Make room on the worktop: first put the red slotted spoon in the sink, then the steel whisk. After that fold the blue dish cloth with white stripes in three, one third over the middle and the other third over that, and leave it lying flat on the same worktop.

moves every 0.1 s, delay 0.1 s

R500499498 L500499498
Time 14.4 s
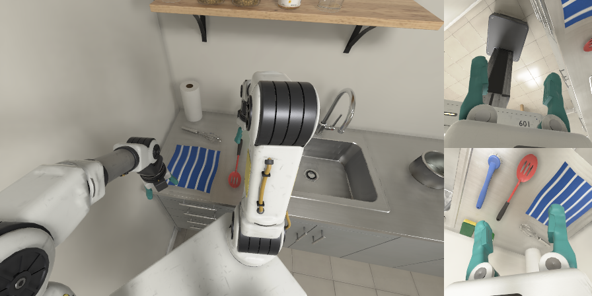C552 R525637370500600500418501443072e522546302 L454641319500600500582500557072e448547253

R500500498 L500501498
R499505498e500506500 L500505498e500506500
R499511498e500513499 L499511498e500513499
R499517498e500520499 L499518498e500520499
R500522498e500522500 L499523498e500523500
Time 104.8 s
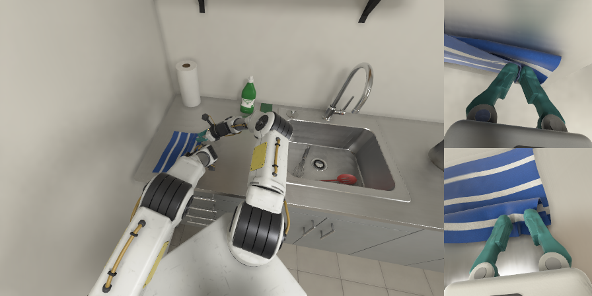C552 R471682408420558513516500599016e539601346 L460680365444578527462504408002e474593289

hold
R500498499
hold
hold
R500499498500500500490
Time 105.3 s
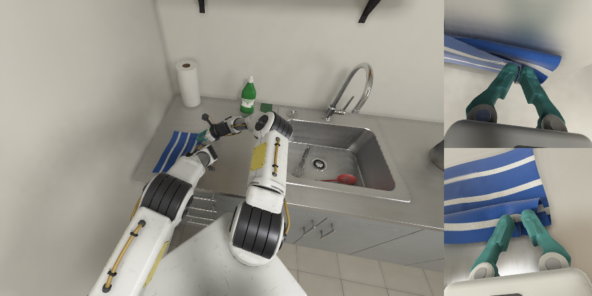C552 R471682408420558513516500599010e539601346 L460680365444578527462504408002e474593289

hold
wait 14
R500498499500500500535
hold
hold
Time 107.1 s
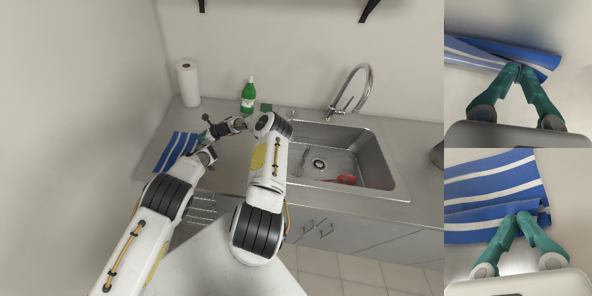C552 R471682408420558513516500599000e539601346 L460680365444578527461504408002e474593289

hold
hold
hold
hold
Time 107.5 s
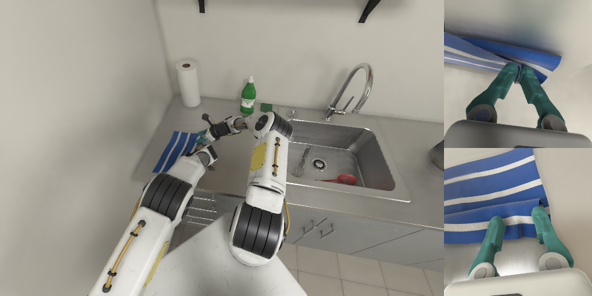C552 R471681408420558512516500599035e539601346 L459680365444578527462504408002e474593289

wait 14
R500499498 L501497498501500499500
R501499497 L503495498501500498500
R503499497 L505493497500500498500
R504499497 L507491497500500497500
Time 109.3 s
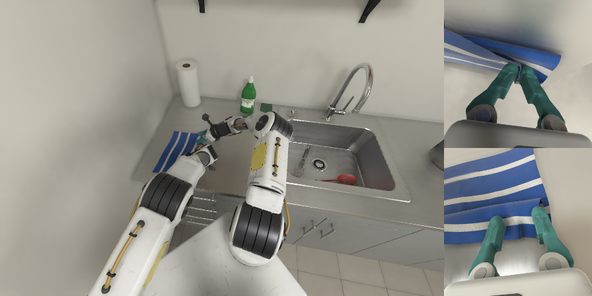C552 R471682408420558512516500599035e539601345 L460680365445579528462505408002e475592289

R504498498 L510490496500499497500
R505498498 L512490495500499496500
R505498497 L513490495500499496500
R506498497 L514492495500499496500
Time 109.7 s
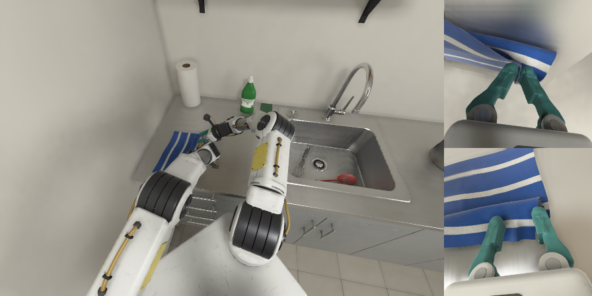C552 R473682408420558513516500599035e540601345 L464676364448581527463507408002e474589288

R505497497 L515493495500499496500
R505497497 L516495495499499495500
R505496497 L516496495499499495500
R506495497 L515497495499499496500
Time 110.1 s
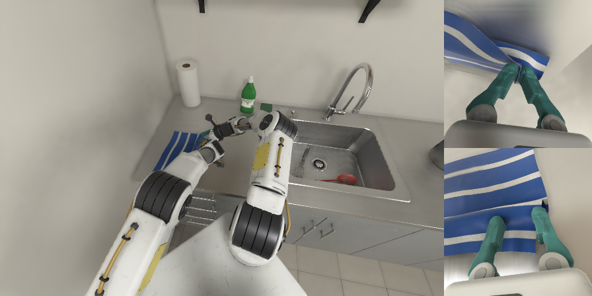C552 R475681407420558513516500599035e541600345 L471674363453584526464509407002e475587287

R505495497 L514498495500499497500
R504495497 L512498495500499497500
R503495498 L509498496500499497500
R502496498 L506498496
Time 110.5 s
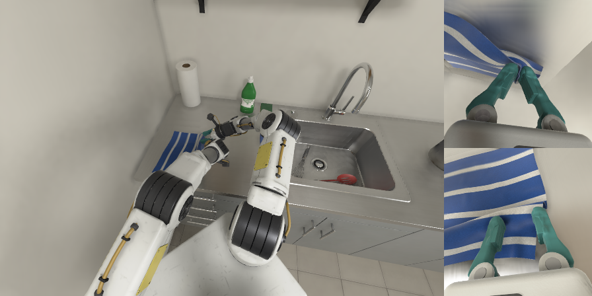C552 R477679406420558513516500599035e543598344 L476673361456587525466510406002e475586286

L503499497
hold
hold
L500499498
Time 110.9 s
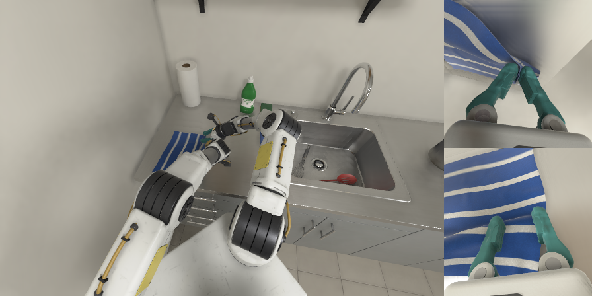C552 R478679406420558513516500599035e543598344 L477673361457587525466510406002e476586286

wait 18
R503497498503499499500 L500498499500500499500
R505495498506497498500 L499498500
R509492498510495498500 L499497500501500498500
R510491498512493497500 L499497500
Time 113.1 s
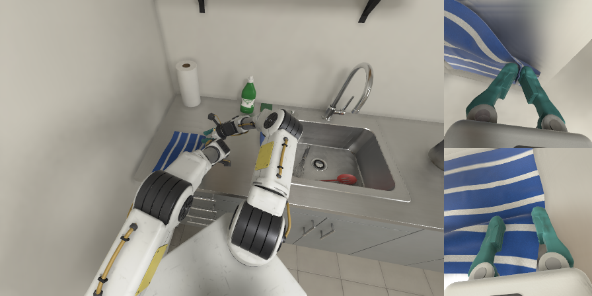C552 R479679406420559513515498599035e544597343 L477673361458587524467510406002e475586286

R513490497515491497500 L499496500501500498500
R514490496516490496500 L499496501501499498500
R515490497517490496500 L499496501501499498500
R514492497517491496500 L499496501500500498500
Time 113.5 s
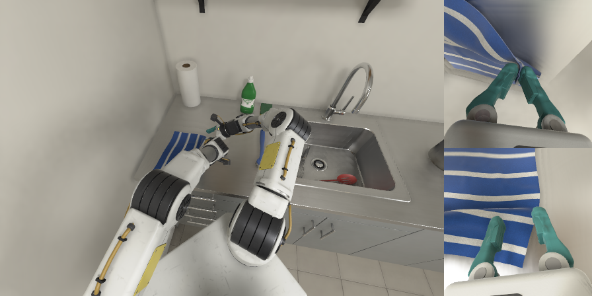C552 R484675406421559516502477597035e549594341 L477672362460588525467512406002e474584286

R514494498517491496500 L498496501500500498500
R513495497517490496500 L498496501501500498500
R513497497516490496500 L498497500501500498500
R513499496517490496500 L498497500
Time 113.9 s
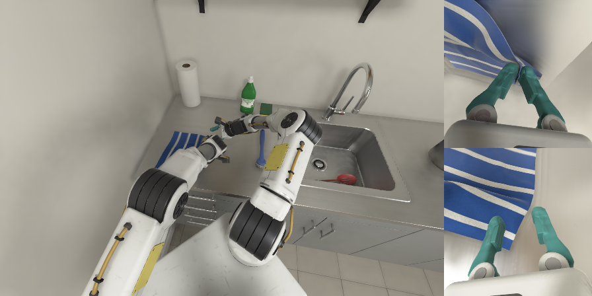C552 R489673405422560520488455589035e554593337 L476671363462589526468513406002e473584286

R512499496517490496500 L498497500500499499500
R511498496517490497500 L498497500500499499500
R511499495516490497500 L498497499500500498500
R512499495517491496500 L499497499
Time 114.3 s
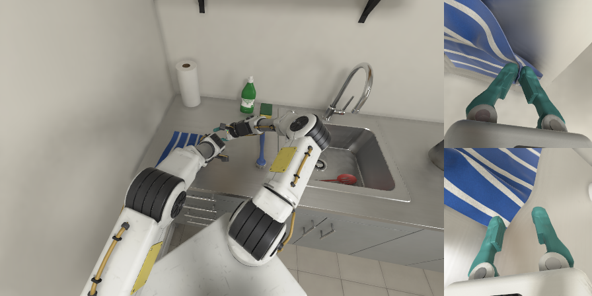C552 R494673404422559523474437573035e560594334 L476670364464590525469514406002e472583287

R512500495517491496500 L499497500500500499500
R511500495517490496500 L500497500500499499500
R510501495517490496500 L499497500
R509501494517490496500 L499497499500500499500
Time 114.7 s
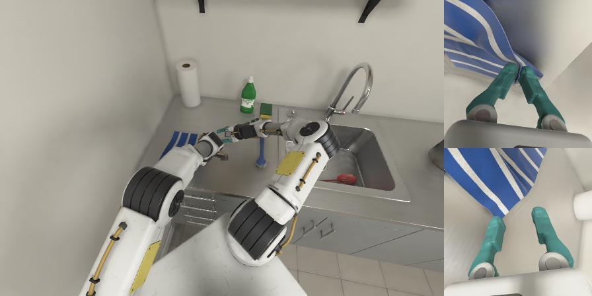C552 R499673403422557526462424553035e565597331 L475669364465590525469514406002e471583287

R509502494517490496500 L498497499
R509502495517491496500 L498497499501500499500
R508503495516492496500 L498497500
R506502495514492497505 L499497500500500499500
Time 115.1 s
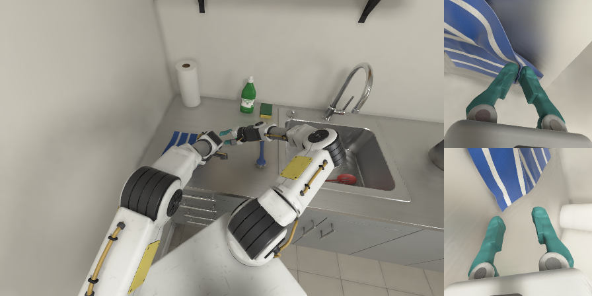C552 R503674401422555529452417528035e570600327 L475669364466591525469515406002e470582287

R505502495511493498500 L499498499
R504502497508495498500
hold
hold
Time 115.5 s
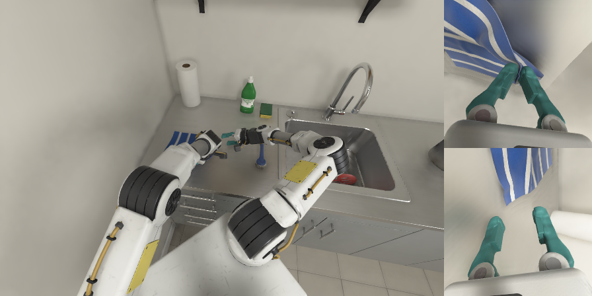C552 R505676400421553530447416510040e573604324 L475668365467591525470515406002e470582287

R500499498
hold
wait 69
R500498499503498498500
R500498499505497496500
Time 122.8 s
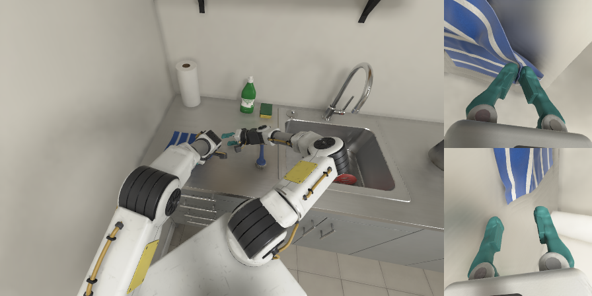C552 R505676400421553530447416508040e573604324 L475668365467591525470515406002e470582287

R499498499507495493500
R499497499509493491500
R500497499511491489500
R500497500512490488500
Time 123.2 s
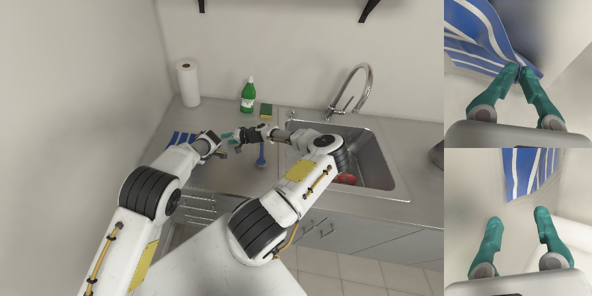C552 R505675400424558530439421495040e572602325 L475668365467591525470515406002e470582287

R500497500512490488500
R499497499512489488500
R499497499512489487500
R498497499512488487500
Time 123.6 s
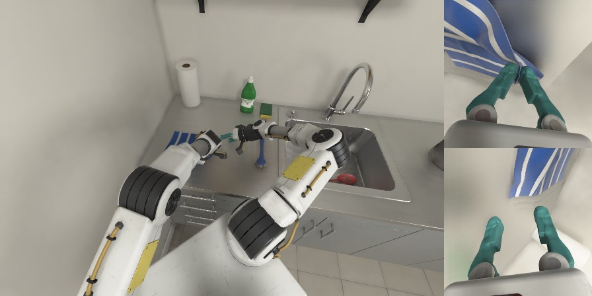C552 R505675401430565530429435473040e570598326 L475668365467591525470515406002e470582287

R498497499512488488500
R499497499511488488500
R499497499511488488500
R498498499510487488500
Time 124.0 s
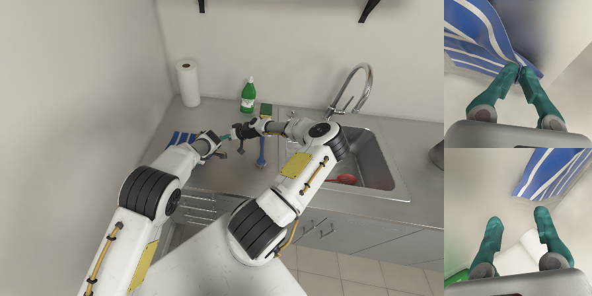C552 R505674401436571529426453452040e568593327 L475668365467591525470515406002e470582287

R498499499510487488500
R497498499510487488500
R497498499510487488500
R496498499509486487500
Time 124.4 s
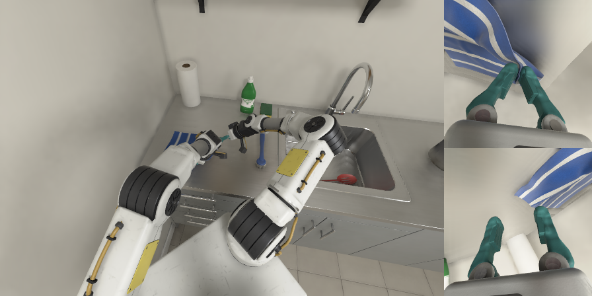C552 R504674401443577529430473434040e564589329 L475668365467591525470515406002e470582287

R496499498509486487500
R496498498508486488500
R497498499508486488500
R497498499508485488500
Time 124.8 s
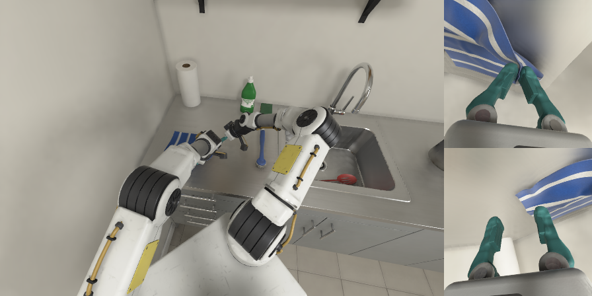C552 R503674401451582528442493419040e559584330 L475668365467591525470515406002e470582287

R496498499507485488500
R496499499507485488495e490496505
R496499499506485489500e491497505
R496499499506484489500e490497505
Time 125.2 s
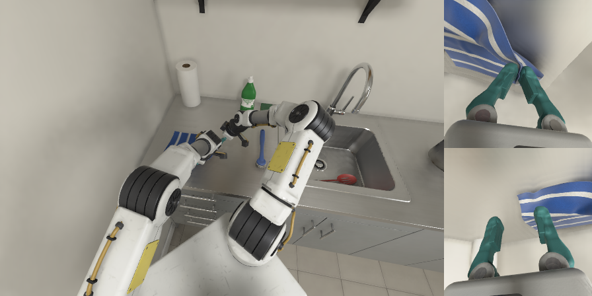C552 R502674401459587527460510409040e554581332 L475668365467591525470515406002e470582287

R496499499506484489505
R495500498505484489500
R496500498505484488500
R496500499505484488500
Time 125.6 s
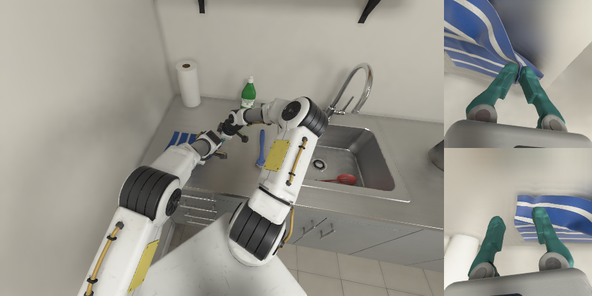C552 R500675401466591525484521404035e550580334 L475669365467591525470515406002e470582287

R496500500505484489500
R496501499505484489500
R496501499504484489500
R495500498503484489500
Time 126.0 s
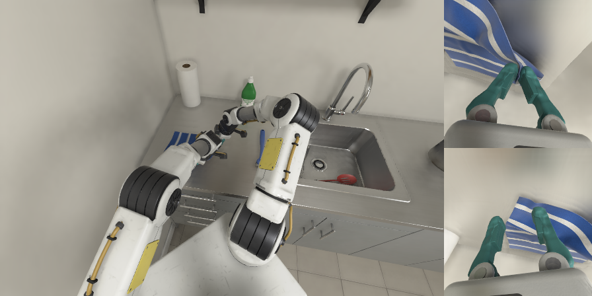C552 R499675402474593525506528404035e545578335 L475669365467591525470515406002e470582287

R495500499503484489500
R496501498502484489500
R496501498501484489500
R496502499501484489500
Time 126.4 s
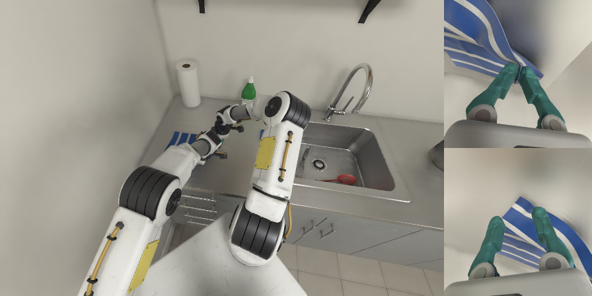C552 R497676401484596524535528411035e541578337 L475669365467591525470515406002e470582287

R496502499501484490500
R495502499500484490500
R496502499500484490500
R496502498500484490500
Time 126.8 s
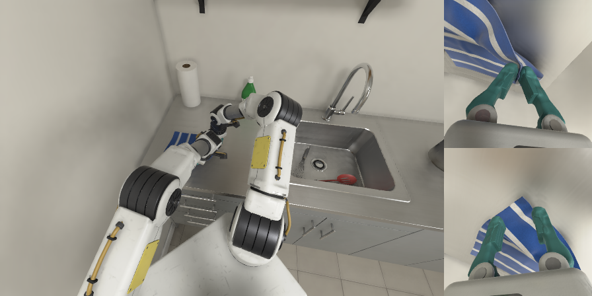C552 R496677402492597521557522421035e536579339 L475669365467591525470515406002e470582287

R496502499500484491500
R496502499500484491500
R496503499499484491500
R496503499499485491500
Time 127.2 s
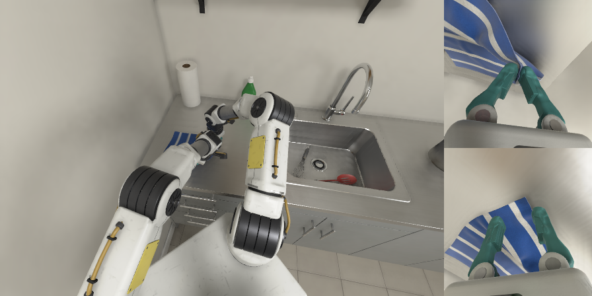C552 R494679402500598520576513436035e533581340 L475669365467591525470515406002e470582287

R496503499499486492500
R496502499499487493500e487503503
R497501499500490494500e487501502
R498500498500492495500e489500501
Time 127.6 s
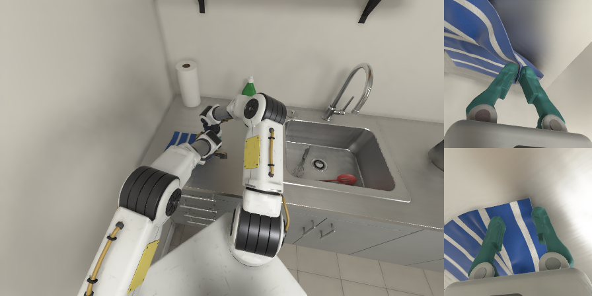C552 R493680402507598519587503452035e529582342 L475669364467591525470515406002e470582287

R499500498e494501501
hold
R500499499
hold
hold
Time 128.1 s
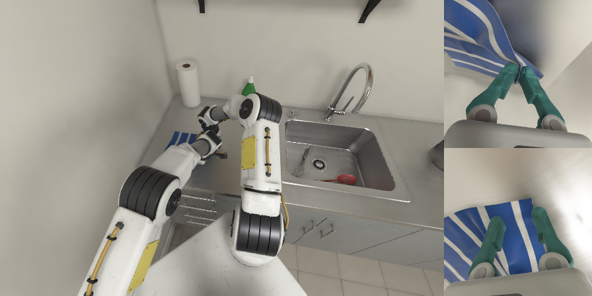C552 R492681402509598519590501456035e526582342 L475668364467591525470515406002e470582287

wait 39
R499503500
R498507500
R498509500
R499508500
R499507499
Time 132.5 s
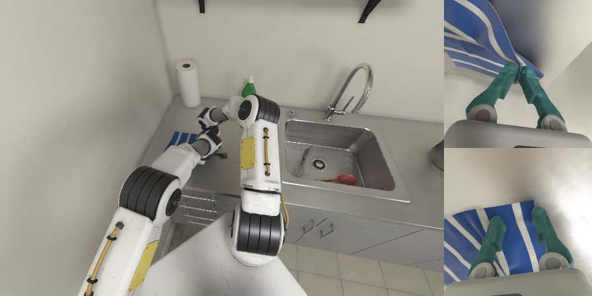C552 R492683403509598519590500456035e525584343 L475668365467591525470515406002e470582287

R500504499
R500502499
R500501499
hold
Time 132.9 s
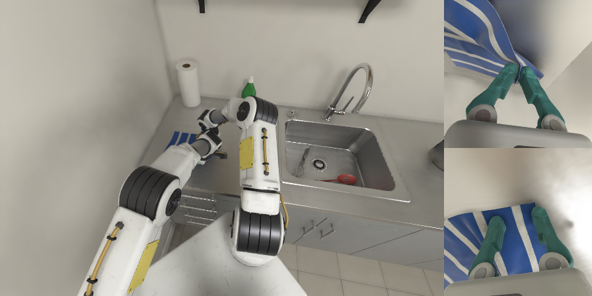C552 R492686403509598519590501456035e525585343 L475668364467591525470515406002e470582287

hold
hold
hold
R500500499
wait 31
R500501499
R500501498500500500495
hold
hold
hold
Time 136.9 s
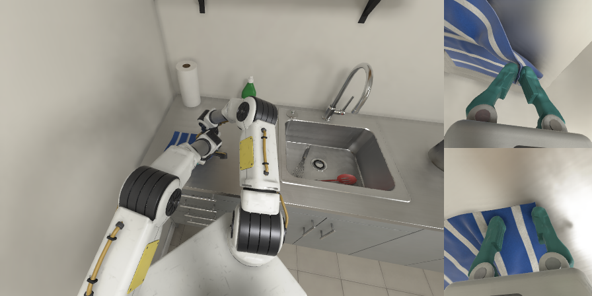C552 R492686403509598519590500456035e525586344 L475668365467591525470515406002e470582287

hold
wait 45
R499501499500500500495
R498501499
R498501499500500500490
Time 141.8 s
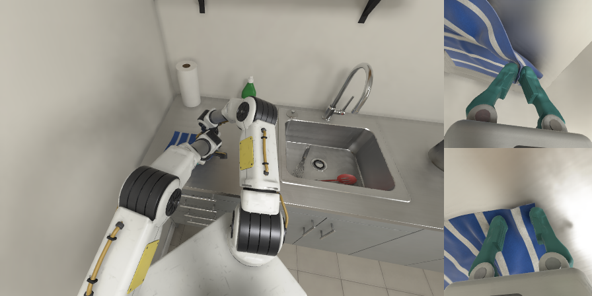C552 R492686403509598519590500456030e524586344 L475668365467591525470515406002e470582287

R498501499500500500490
R498501500500500500497
R497501500
R497500500500500500495
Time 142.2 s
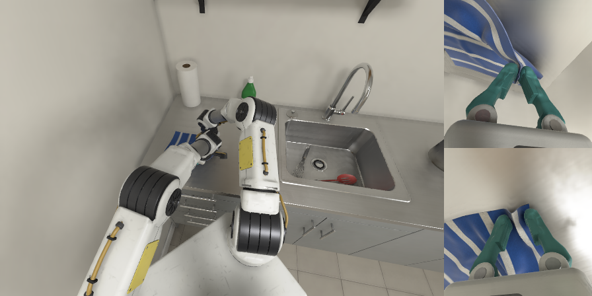C552 R491686403509598519590500456017e524586344 L475668365467591525470515406002e470582287

R497500500
R498500500501500500497
R497500500
R497500499500500500497
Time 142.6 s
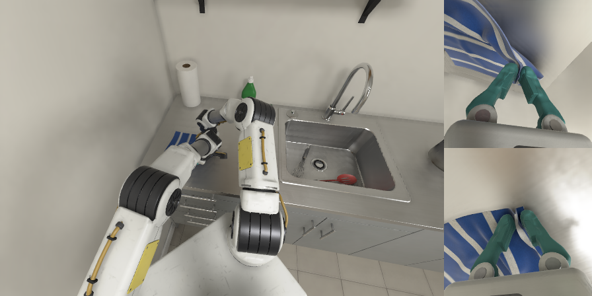C552 R490686404509598519590500456008e523587344 L475668365467591525470515406002e470582287

R497500500
R497499500
R497499500
R497499500
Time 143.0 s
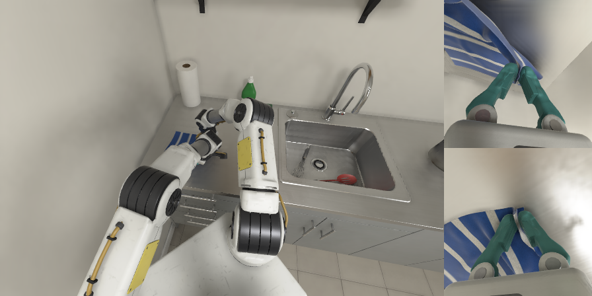C552 R489686404509598519590500456002e523587344 L475668365467591525470515406002e470582287

hold
R498499499
hold
hold
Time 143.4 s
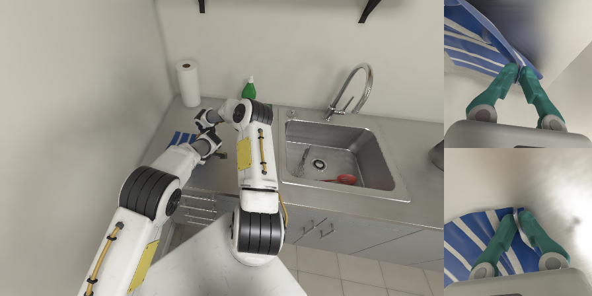C552 R488686404509598519590500456002e522588344 L475668364467591525470515406002e470582287

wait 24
R500497499501499500500 L500499498500500498500
R501494500501498500500 L500498498499500496500
R502490501500497500500 L499498498499500494500
R501487502500496500500 L499498498498500492500
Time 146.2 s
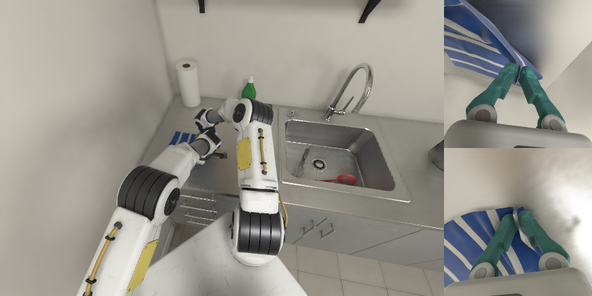C552 R488686404509598520590500457002e522587344 L475668364469592525470515406002e469581287

R500484503501495500500e498491496 L498497499498500490500
R500484503501494500500 L498497500498500488500
R499485504502494499500 L497497500498500488500
R499486505502494499500 L496497499498500488500
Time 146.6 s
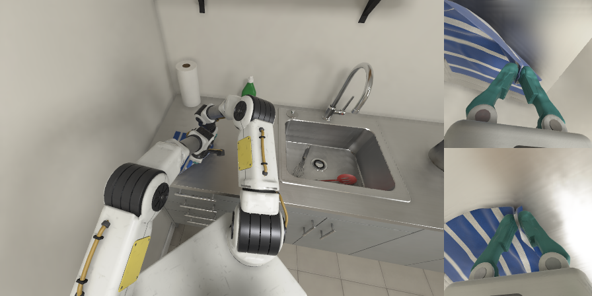C552 R489680406508597521593501463002e522584343 L474668365481596522472517405002e464579287

R497487507502494499500 L496496499498500487500
R494488508502495500500 L495496500498500487500
R491489507502495500500 L494497500498501487500
R489491506503495499500 L493497501499501488500
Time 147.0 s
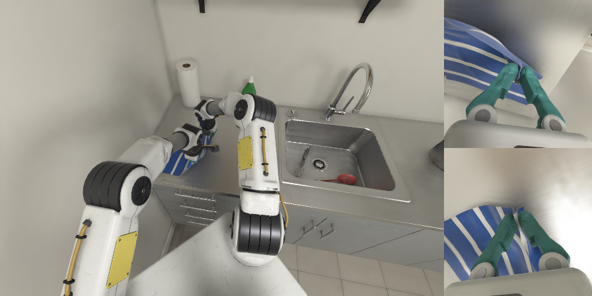C552 R488675409507597524596500471002e523582342 L473667365497598520475518405002e456578288

R489494505503496499500 L492498500499501487500
R489497503503498499500 L491499500499501487500
R490499502502499498500e486502501 L491501500499502487500
R490500502502499498500e484502500 L490503501499502488500
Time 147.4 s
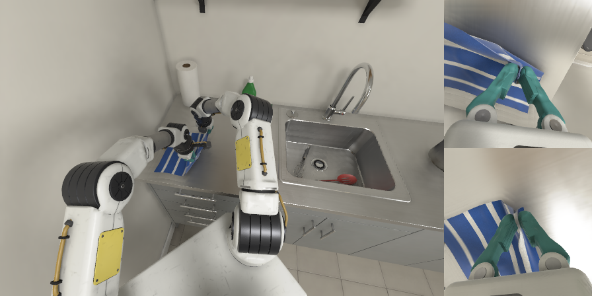C552 R483673412507596527597500476002e520583342 L470666366514597518477521405002e446579289

R490502502502499498500 L489505501500502488500
R490503502502499497500 L488506501500502488500
R490503501502499497500 L488507500500502488500
R490504500502499497500e484507501 L488508500499502488500
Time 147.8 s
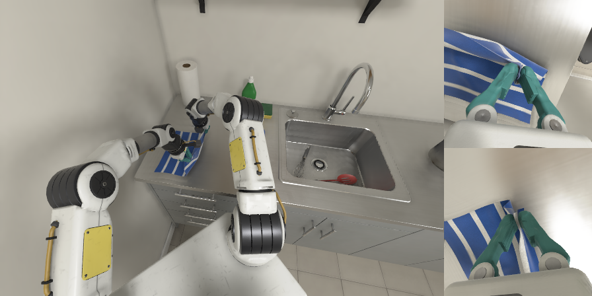C552 R480674413509595530597498477002e515584343 L466668367530594516478524405002e437583290

R491505500502500497500e483508500 L489509500500502488500
R491506500501500497500e483509501 L490510500500502488500
R492507500501500497500 L490511500500502489500
R493509500500500497500 L491512499500502491500
